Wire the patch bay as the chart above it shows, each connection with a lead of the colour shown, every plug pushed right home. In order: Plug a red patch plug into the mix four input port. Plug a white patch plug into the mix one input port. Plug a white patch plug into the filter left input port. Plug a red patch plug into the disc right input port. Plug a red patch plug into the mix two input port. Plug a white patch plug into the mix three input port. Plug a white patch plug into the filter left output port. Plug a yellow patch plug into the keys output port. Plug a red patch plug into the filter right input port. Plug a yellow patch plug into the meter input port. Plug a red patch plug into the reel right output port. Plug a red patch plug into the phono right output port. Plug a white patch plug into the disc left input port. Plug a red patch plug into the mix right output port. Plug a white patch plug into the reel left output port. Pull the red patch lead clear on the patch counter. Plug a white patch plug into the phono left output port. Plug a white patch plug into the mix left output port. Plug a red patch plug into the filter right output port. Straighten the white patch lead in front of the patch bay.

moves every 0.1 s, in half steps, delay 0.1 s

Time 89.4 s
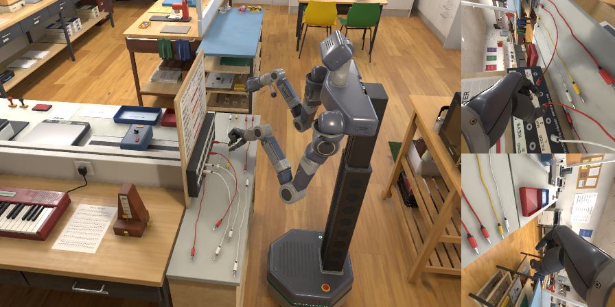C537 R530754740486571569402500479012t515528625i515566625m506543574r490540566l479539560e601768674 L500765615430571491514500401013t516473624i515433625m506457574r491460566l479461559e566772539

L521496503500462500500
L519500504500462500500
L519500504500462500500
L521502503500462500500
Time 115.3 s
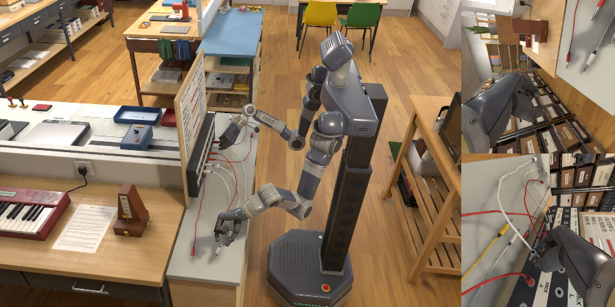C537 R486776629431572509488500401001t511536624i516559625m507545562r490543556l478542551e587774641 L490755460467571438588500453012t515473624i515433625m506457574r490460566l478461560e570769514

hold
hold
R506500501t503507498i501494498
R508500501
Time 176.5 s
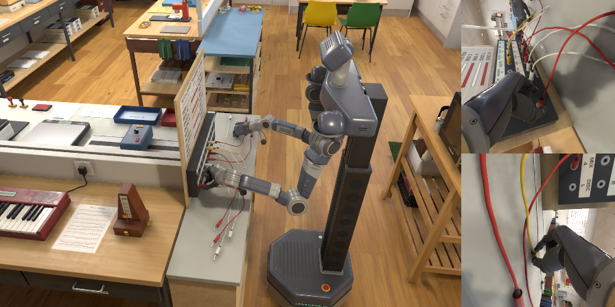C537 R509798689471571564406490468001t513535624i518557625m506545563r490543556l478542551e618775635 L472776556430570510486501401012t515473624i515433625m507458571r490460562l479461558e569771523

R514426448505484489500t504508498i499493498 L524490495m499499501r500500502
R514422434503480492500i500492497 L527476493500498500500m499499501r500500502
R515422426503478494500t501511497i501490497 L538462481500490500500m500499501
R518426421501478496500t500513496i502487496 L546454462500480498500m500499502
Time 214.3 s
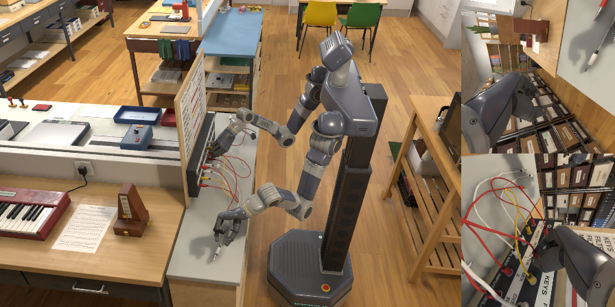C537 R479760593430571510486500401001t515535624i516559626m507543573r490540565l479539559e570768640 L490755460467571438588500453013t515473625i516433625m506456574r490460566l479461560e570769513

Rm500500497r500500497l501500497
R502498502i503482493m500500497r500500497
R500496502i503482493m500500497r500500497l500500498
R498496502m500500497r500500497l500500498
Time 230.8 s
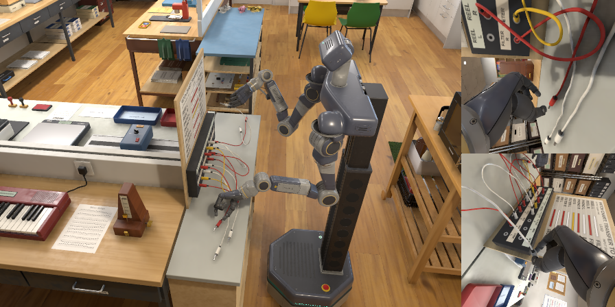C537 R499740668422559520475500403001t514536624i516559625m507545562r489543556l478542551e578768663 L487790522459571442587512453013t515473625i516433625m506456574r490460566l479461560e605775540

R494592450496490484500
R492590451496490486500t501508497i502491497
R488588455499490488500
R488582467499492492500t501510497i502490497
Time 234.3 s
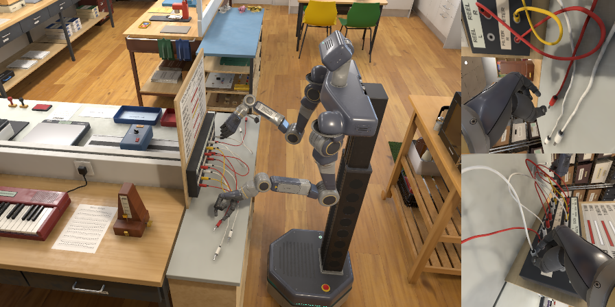C537 R487776654431572509487500401001t513536624i516559625m507545562r489543556l478542551e586773653 L487790522459570442587513453013t515473625i516433625m506456574r490460566l479461560e605775540

R490498501
R502498500t500510497i501489496
Rt500511497i502488496
hold
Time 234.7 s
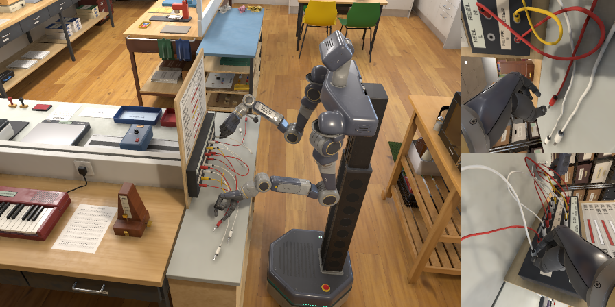C537 R487776654431572509487500401001t513536624i516559625m507545562r489543556l478542551e585773654 L487790522459570442587513453013t515473625i516433625m506456574r490460566l479461560e605775540

hold
hold
hold
Rt501508497i501492497 L502510498t500498500i500502500
R502498498t501505498i501494498 L501522496t500495499i500503499m500500499
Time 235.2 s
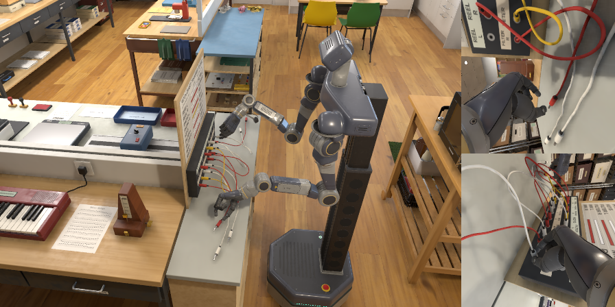C537 R487776654431572509487500401000t513536624i516558625m507545562r489543556l478542551e586773654 L487790522459570442587513453013t515473625i516433625m506456574r490460566l479461560e605775540

R500498498t500502500i500498500 L500530496t500499500i500502500m499500500
Rt500499500i500501500 L500532496t500496499i500503499
R500500500t500498500i500502500 L501528496t499501500i499500500
R502500500t500497500i500503500 L502520498
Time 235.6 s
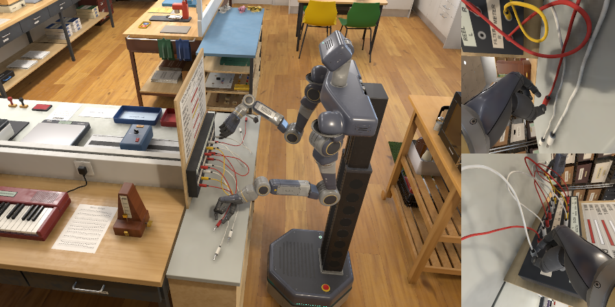C537 R487776653431572509487500401002t513535624i516560626m507545562r489543556l478542551e585773654 L487796522459570442587513453008t515470624i516436625m506456574r490460566l479461560e606775540

R504502500t500497500i500503500 L502514500
R506504499500502502500t500497500m500500501r500499501l500500501 L502510500i500499501m501500500
R506502499t501498500m500499505r500498504l501499504 Lt502502501
Ri499501500m500497506l501497504 Lt504502501
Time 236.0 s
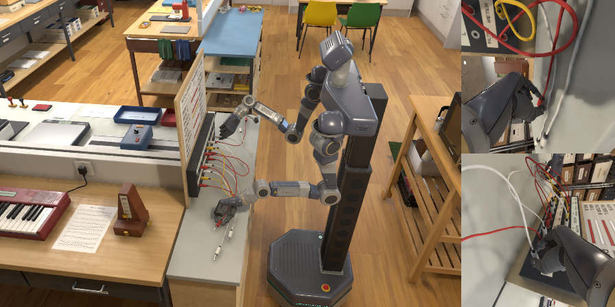C537 R487776654430571509486500401007t513532624i516563625m507545563r490543556l478542551e586773653 L487799522458570442587513453008t512469624i515435625m506456574r490460566l479461560e606775540

R502500498t501499500m500499507r500499506l500499504 Lt505503501i500501500
Rl500500502 Lt504498501i500505500
Rt501499500m500500503r500500504l501500502 Lt503496501i500506500
Rm499500502l501500502 Li500506500
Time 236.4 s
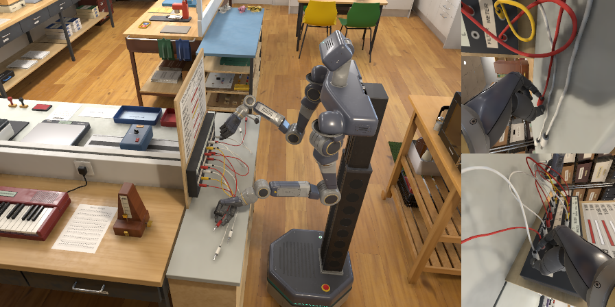C537 R487777654430571510486500401008t514530624i515564626m507543570r490541562l478540556e587773653 L487799522458570442587513453008t512469624i515436626m507456574r490460566l479461560e606775540

Rm499500502r500500502 Lt504494500i501507500
Rl500500502 Lt504493500i501502500
Rm500501502r500500501 Lt504493498i501506498
Rr500499501 Lt505487496i502513495m500500497r500500498l500500498
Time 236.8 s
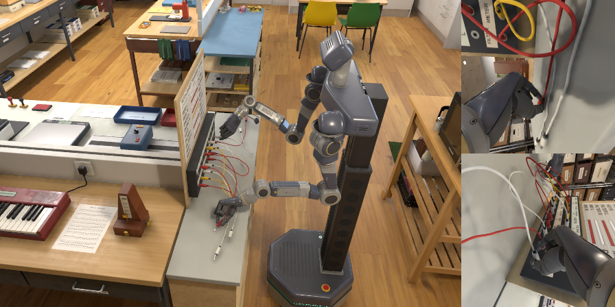C537 R487777653430571510486500401008t515530624i515564626m506543573r490541565l478540558e587773653 L487799522458570442587513453003t511466625i516441627m507456574r490460566l479461560e606775540

Lt505481493i503520492r500500497
Rl501499501 Lt506480493m500500497l501500497
Lt506480493i504520492m500500497r500500497
Lm500500497r500500497l501499497
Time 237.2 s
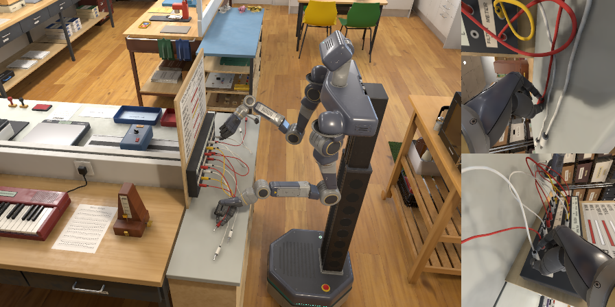C537 R487777653430571510486500401009t515530624i515564626m506543574r490540566l478539559e587773653 L487799521458570442587513453001t511465624i516442626m507456571r491460563l479461558e606775540

Lm500500497
Lm500500497r500500497l500500498
Lm500500497l500500498
Lt507482494m500500497r499500497l500500498
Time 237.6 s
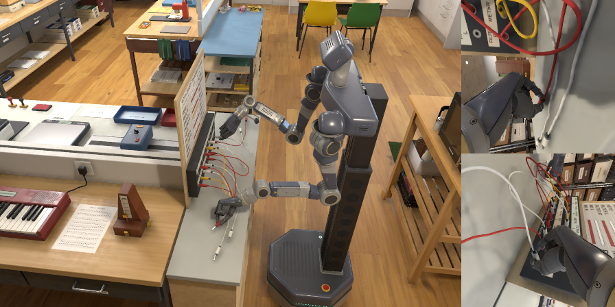C537 R487776653430571510486500401009t515530624i515564626m506543574r490540566l479539560e587773653 L486798521457569442587514453000t511463624i521443626m507456567r491460560l479460555e606775540

hold
Lt509482493i498520491m500499498r500499498l500499498
Rt500504500i501495500
R500498500
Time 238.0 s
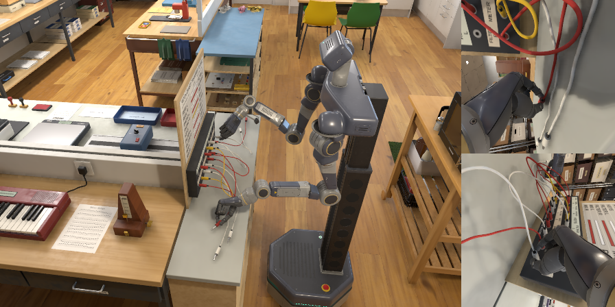C537 R487777653430571510486500401009t515530624i515564626m506543574r490540566l479539560e587773653 L486798521457569442587514453000t511463624i522443626m507455564r490460557l479460552e606775540

Ri501494500 Lt510482494m500500499r499498499l500499499
R500500500t500503500i500494500
Rt500502500i500496499
Rt501514496i502485494m500500498r500500498l500501498
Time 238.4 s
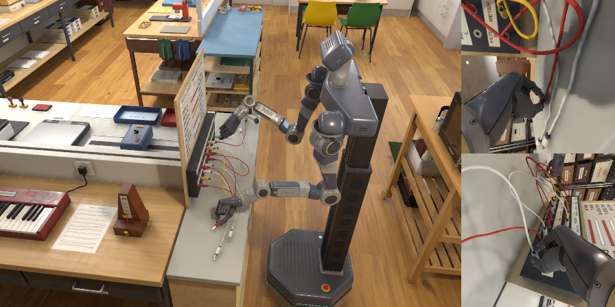C537 R487777653430571509486500401003t515533624i516559626m506543574r490540566l479539560e587773653 L486798521457569442587514453000t512463624i522443626m507455563r490458556l478458551e606775540

R498498500t503525489i505475487m500500497r500500497l501500497 Lt510481493r500499500
Rt504531486i506471484m500500497l501500497
R496500500m500500497r500500497l501500497
R494500501t503529487i505472486m500500497r500500497
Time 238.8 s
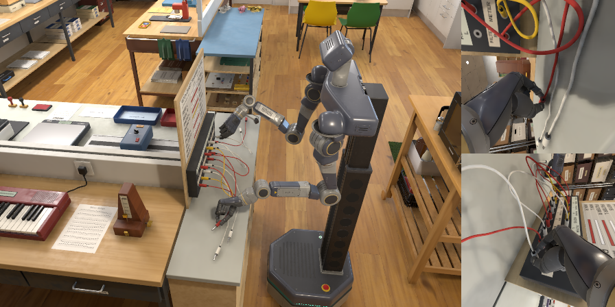C537 R487776653430571509486500401001t515534624i516556625m506544571r490540563l479539557e586773653 L486798521457569442587514453000t513464624i522443626m507455563r490457556l478458551e606775540

R490498503m500500497l500500498 Lt510481493i498521491
R484498504t503530486i505470484m500500497r500501497l500500498
R482500504i505470484m500500497l500501498 Lt510480493i500520492
R482500504502500502500m500500497r500501497l500501498 Li503518493
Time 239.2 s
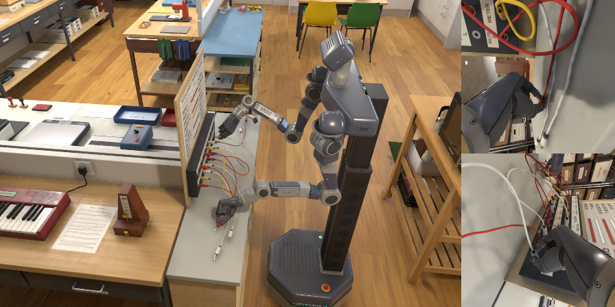C537 R485776654431571509486499401000t516535623i517557625m506544567r490540560l479539554e585772654 L487798521458570442587514453001t514465624i516442626m507455563r490457556l478458551e606775540

R478500505 L500508500
R474500505m500500497r500501498l500501498
R476500505
R480500504 Lt509481493i504519492
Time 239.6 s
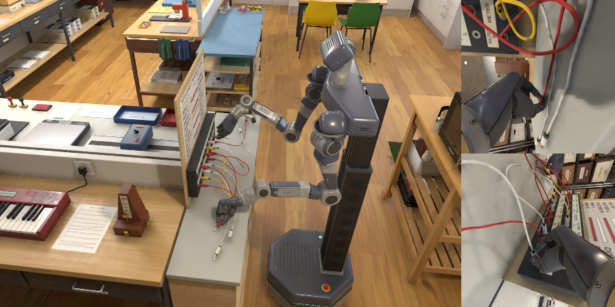C537 R483776654430571509487500401000t516535623i517557625m506544564r490541557l478541551e583772655 L487798521458570442587513453001t514464624i516442626m507455563r490457556l478458551e606775540

Rt501518493i503481492m500501500
Rt500503499i500497499m500500501l500500501
R488500503t499499500i499501500 Lt507481493i501521491
R492502503t499498500i499502500
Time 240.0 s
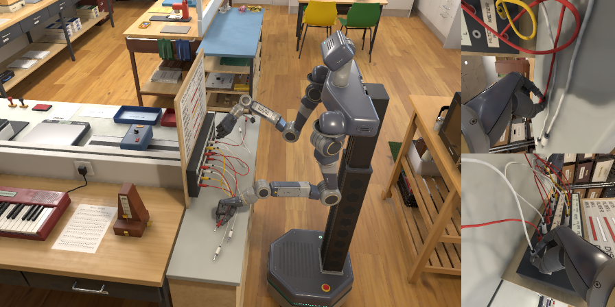C537 R482776654430571510487500401002t518534624i517558626m506544564r490541557l478541551e582771655 L487798521458570442587513453001t515464624i519442626m507455563r490457556l478458551e606775540

R500502500t499496500i500503500
Rt499494500i499506499m500500502r500499502l500499501 Li503519493
Ri499506499m500501504r500498503l500500503
Ri499504500m500500504r500499506l501499505
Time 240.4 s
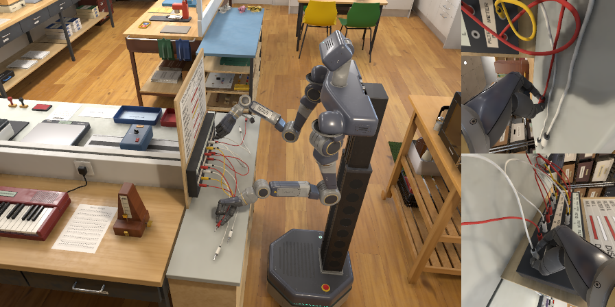C537 R481776655430571510486500401009t516529624i516564625m506544565r490541558l478540552e582771655 L487798521458570442587513453001t514465624i516442626m507455563r490457556l478458551e606775540

Rt499499501m500497505r500500504l501499503
R512500497m500498504r500500502l500500502 L504504501500502498500
R537498493m500499504r500500502l500500502 L509494507497506494500
R552496494 L522480517497510492500
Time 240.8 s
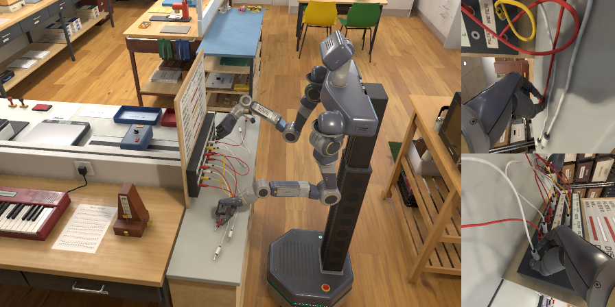C537 R483776654430571510486500401012t515527625i515567625m507542571r490540562l478540557e583772655 L487798522458570442587512452001t515465624i516442626m507455563r490457556l478458551e606775540

R540496497r500500502 L542458531495516491500t504482494i503518493
R526490499m500501501r500500502l500500501 L560448541493522491500t499488496i502512496
R528478498500502500500m500501501 L573452553493526491500t497490497i502510496
R539466503500508500500 L582460558495528493500t497488496i502512495
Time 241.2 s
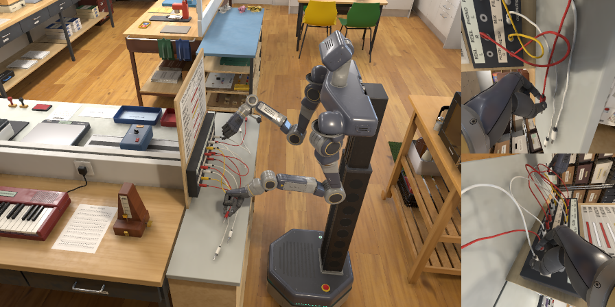C537 R491775654430571510486500401012t515527625i515567625m507542573r490540565l478540558e589774652 L497790529455570445580504440001t519465625i516442626m507455563r490457556l478458551e612773541

R550456516500518500500m500501501l501499501 L586468560498528496500t498486495i503515494
R554458529500528500500 L586472562500526498500t499484494i503516494
R543470539500534500500 L581472568500526498500t500482493i503518493
R528482543500536500500 L570470576500526500500t501480493i503520492e565456492
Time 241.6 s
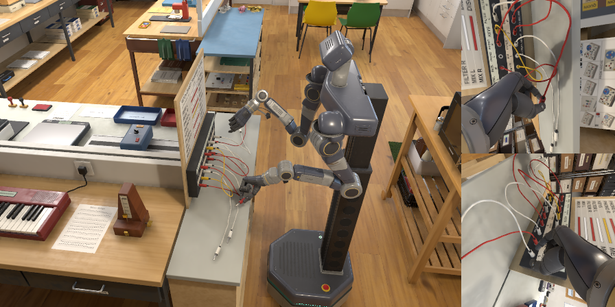C537 R502766659432570521470500404012t515527625i515567625m507543574r490540566l479539560e594775649 L515783544447571453566500425001t515465624i516443626m507455563r490457556l478458551e629766542

R518490544500536500500 L559470581500524500500e551464492
R514496545500536500500 L549470589500524500500e533476488
R512498547500538500500 L542468594500526500500e513490488
R512500547500538500500 L532468595502524500500t502482494i502518493e491506495
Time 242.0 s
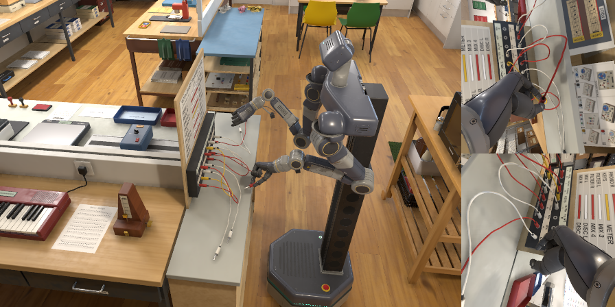C537 R506764669441571539445500416012t515527625i515567625m507543574r490540566l479539560e598776647 L527776563439570464550500414001t514465624i517443626m507455563r490457556l478458551e641758540

R512504547500536500500 L522466596502524500500t503481493i503519492e468526500
R512506547500536500500 L514466599500524500500t502482494i503518493e442542505
R512510547500536500500 L508464600500522500500t502481494e419552510
R511512543500534500500 L506464594502520500500t502483494i502517493e403554512
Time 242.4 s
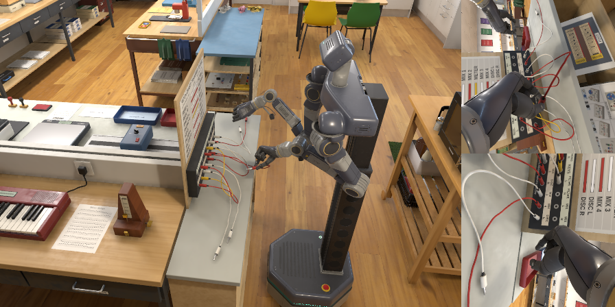C537 R509766681454571553424500435012t515527625i515567625m507543574r490540566l479539560e600776645 L531769585433570476534500406001t513465624i516443626m507455563r490457556l478458551e635763540

R510512535502528500500 L502470578502518500500t503481493i503519492e399546511
R508512529502524500500 L500478564500516498500i504520492e427528525
R508514529500522500500 L500482561500514498500t503484494i503517493e477500559
R510522535500526502500 L495474571502516500500t502486495i502515494e512478597
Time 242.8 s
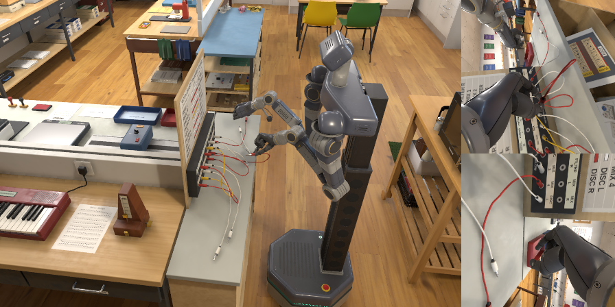C537 R511769689466571562412500452012t515527625i515567625m507543574r490540566l479539560e602776643 L530763601431571483523499403000t512464624i520443626m507455563r490457556l478458551e615772544

R513532541500532504500 L488464582502518502500t505483494i499518492e499472607
R513546543499532506500 L479460589502520502500t506480493i503519492e490462610
R511558543497532510500 L469462593502520502500e490450610
R510564535497528510500 L459466592502518502500e478446601
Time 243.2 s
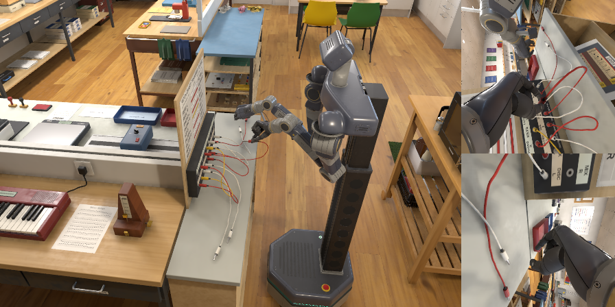C537 R514777699479571567404496474012t515527625i515567625m507543574r490540566l479539560e606776640 L526756620430571493510499400000t512464624i520444626m507455563r490457556l478458551e615766567

R507562525499522510500 L453468589502518502500e463448589
R506548515499514510500 L444472582502518502500t508483494i496518491e449450577
R505530507499508508500 L435478573502518500500e440452566
R502514502500504504500 L423488562502516500500t512485495i497519491
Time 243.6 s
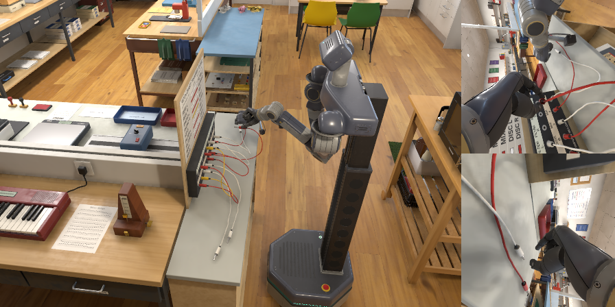C537 R515790704484571569401489488012t515527625i515567625m507543574r490540566l479539560e612776636 L514749640429571502497499400000t508461623i522445626m507455563r490457556l478458551e608754588

L416498551502516502500
R502500498 L428520535502512502500t513483494i501519492
L448544523502508500500t503485494i502511495
L469550514
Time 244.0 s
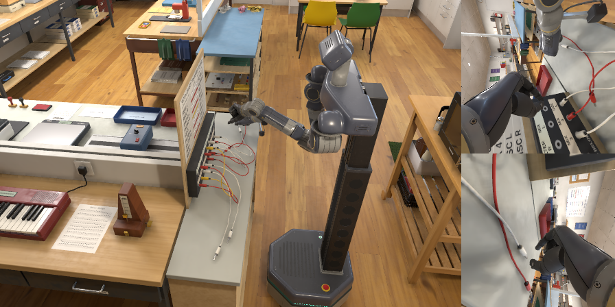C537 R515791705484571569401488489012t515527625i515567625m507543574r490540566l479539560e613775635 L497751651430571508487499401000t516459623i520451623m507455563r490457556l478458551e593745597

L511488495500498500500t500500501i496498502m499501512r500503510l501503509
Lt502499502
Li500500501
Lt502498500
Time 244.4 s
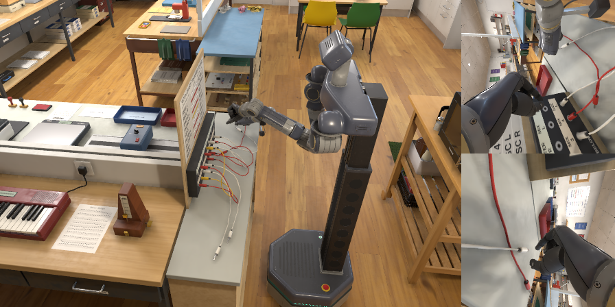C537 R515791705484570569401488489012t515527625i515567625m507543574r490540566l479539560e613775635 L497751651430571508487499401000t513460625i517448626m506457573r490460565l479461559e592745598

Lt503490497i502510497m500500499r500499499l500499499
Lt503483493i503517493m500500497r500500497l501500497
Lt503481492i503520492r500500497l501500497
Lt503481492m501500497r500500497l501500497
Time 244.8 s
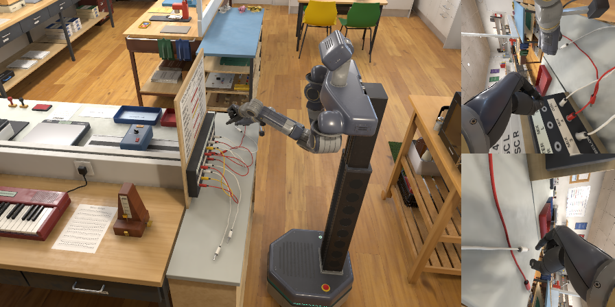C537 R515791705484571569401488489012t515527625i515567625m507543574r490540566l479539560e613775635 L497752651430571508487499401000t513459624i517450625m506456572r490460564l479461557e592745597

Lt504483494i503516493m501500497r500500497l500500497
Lt503496500i499500500m500500497r500499498l500499498
Lt504491498i501505498m500500499r500499500l500499500
Lt504483494i502514494m500500499r500499500l500499500
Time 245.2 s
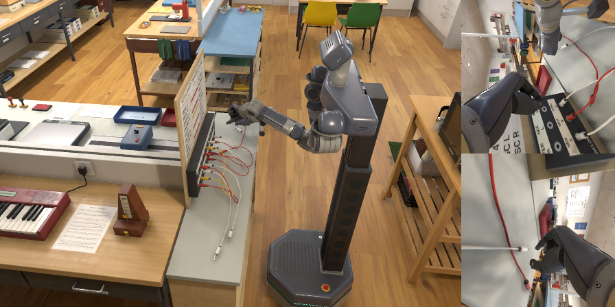C537 R515791705484570569401488489012t515527625i515567625m507543574r490540566l479539560e613775635 L497751651430571508487499401000t512459625i517449625m506456569r490459561l479461554e592745597

Lt504482494i503516494m500500498r500499498l500499499
Lt504480492i503518492m500500497l500499498
Lt505483494i503516494m500500497r500499497
Lt504487495i502512495m500499498
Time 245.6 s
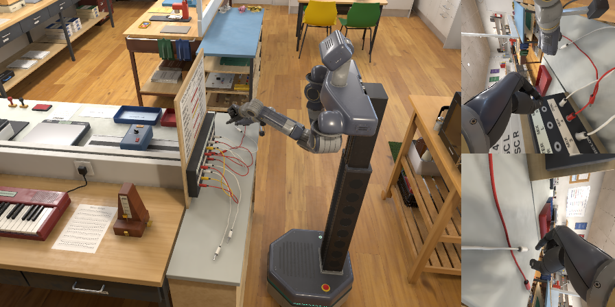C537 R515791705484571569401488489012t515527625i515567625m507543574r490540566l479539560e613775635 L497752651430571508487499401000t512457624i518450625m506456566r490458559l479459553e592745597

Lt504486495i501513495
hold
Lt505485494i503515494
Lt504492498i501507498m500500501r500500501
Lt504493498m500501503r500501502l500501502
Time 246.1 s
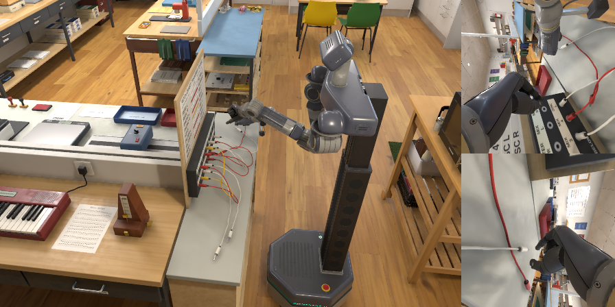C537 R515791705484571569401488489012t515527625i515567625m507543574r490540566l479539560e613775635 L497751651430571508487499401000t512457624i519450625m506455565r490458558l479459553e592745597

Lt504489496i500510496
Lt504485495i502514495m500500501l500500501
Lt504484494i502515494m500500499r500499499l500499499
Lt504489496i501511496m500500498
Lt504499500i499499500m500500501r500500501l501501501
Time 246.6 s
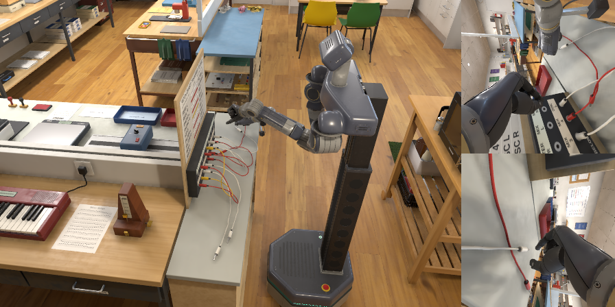C537 R515791705484571569401488489012t515527625i515567625m507543574r490540566l479539560e613775635 L497751651430571508487499401000t511459624i517451625m506456566r490458559l478459554e592745597

Lt504498500m500500504r500501504l501501503
Lm500500506r500501505l501501504
Lm500500505r500501504l500501504
Lr500501503
Lm500500502
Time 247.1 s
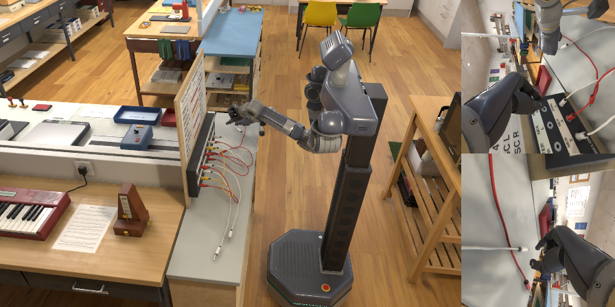C537 R515791705484571569401488489012t515527625i515567625m507543574r490540566l479539560e613775635 L497751651430571508487499401000t512461625i517451625m506456572r490459564l479461558e592745597

hold
hold
hold
hold
hold
hold
Ll500500501
hold
hold
hold
hold
hold
hold
hold
hold
hold
hold
hold
hold
hold
hold
hold
hold
hold
hold
hold
hold
hold
hold
hold
hold
hold
hold
hold
hold
hold
hold
hold
hold
hold
hold
hold
hold
hold
hold
hold
hold
hold
hold
hold
hold
hold
hold
hold
hold
Li500499500
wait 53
L513496488
L527492474500496500500t503499500i499497501
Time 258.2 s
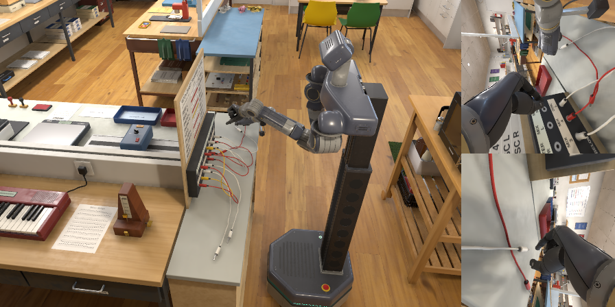C537 R515791705484571569401488489012t515527625i515567625m507543574r490540566l479539560e613775635 L497751650430571508487499401000t512461625i517450625m506456574r490460565l478461560e592745597

L545488454502492500500t503505500i498489502
L559484436502488500500t503511500i498485501
L560484420500484500500t502511499i499486499e548534464
L555486406500482500500t500508499
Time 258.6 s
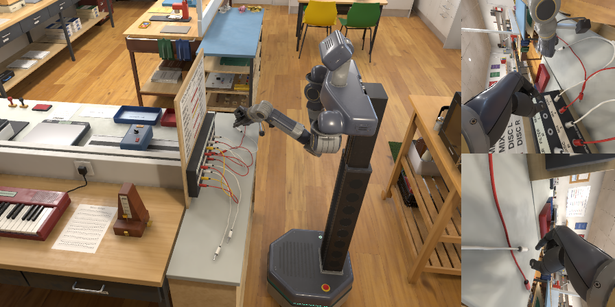C537 R515791705484571569401488489012t515527625i515567625m507543574r490540566l479539560e613775635 L508749640429571504494500400004t515467625i515440627m506456574r490460565l478461560e600749594

L544490402500480500500i500496499
L534494399500480500500
L525500396500480498500
L519504391498478498500
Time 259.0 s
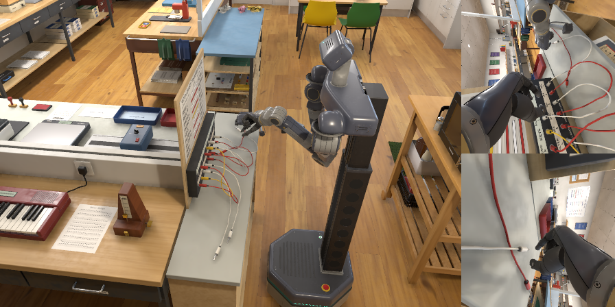C537 R515791705484571569401488489012t515527625i515567625m507543574r490540566l479539560e613775635 L516747618429570495508501400012t515473624i515434625m506456574r490460565l478461560e609757584

L510506388498476500500
L504506389500476500500
L500504389500474498500
L496506390498474498500e490520471
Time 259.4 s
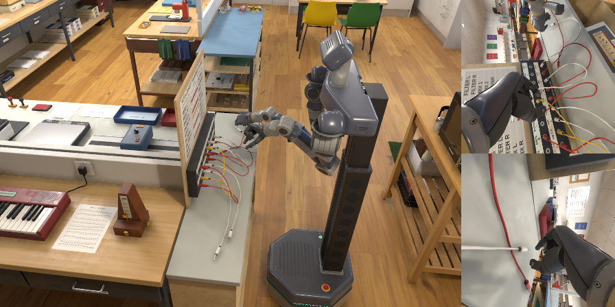C537 R515791705484571569401488489012t515527625i515567625m507543574r490540566l479539560e613775635 L518748594431571483525501403012t515473624i515434625m506456574r490460565l478461560e612762575

L491508392498474500500
L487512395500472500500
L483516397500470500500
L481518400500470500500
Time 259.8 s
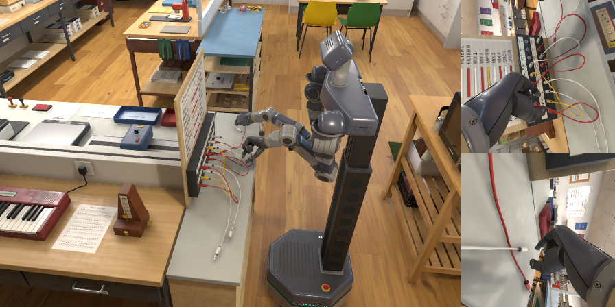C537 R515791705484570569401488489012t515527625i515567625m507543574r490540566l479539560e612775635 L516751570437571469545501410012t515473624i515434625m506456574r490460565l478461560e609767568

L481522400500470500500e491506491
L482526402498468500500e496502499
L480532402498466500500e494500501
L476536402500464500500e490500503
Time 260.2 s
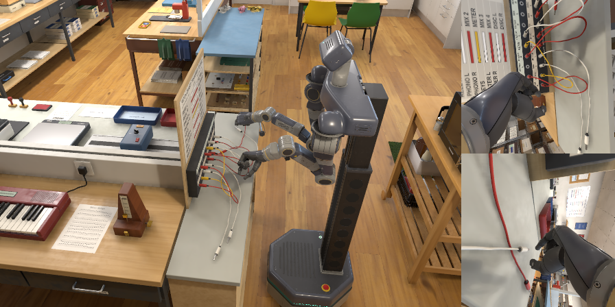C537 R515791705484570569401488489012t515527625i515567625m507543574r490540566l479539560e613776635 L511757545447571453567500426012t515473624i515434625m506456574r490460565l478461560e607769566

L474538403500464500500e485500506
L474542405498462500500e481500506
L474550408500462502500e483500508
L473558415500462504500e485498510
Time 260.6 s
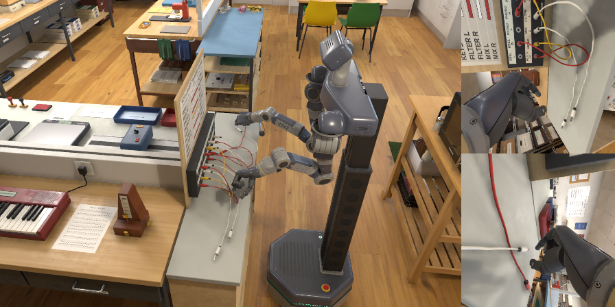C537 R515791705484570569401488489012t515527625i515567625m507543574r490540566l479539560e613775635 L506765526461571442583500444012t515473624i515434625m506456574r490460565l478461560e604769566

L474568425501464508500e490492519
L476576437503468510500e491490525
L478574454503474512500
L480566472503480512500
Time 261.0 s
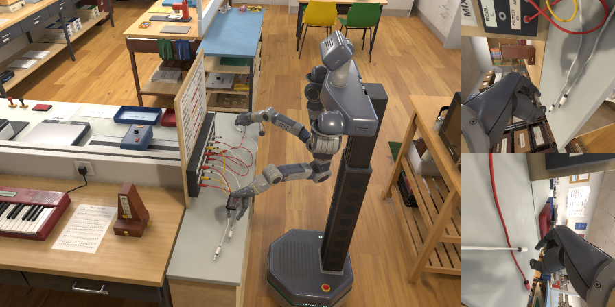C537 R515791705484570569401488489012t515527625i515567625m507543574r490540566l479539560e613776635 L501781510473571435594506468012t515473624i515434625m506456574r490460565l478461560e601768569

L486550486501488510500
L493532495501494506500
L498514500500498504500
L500504500500498502500
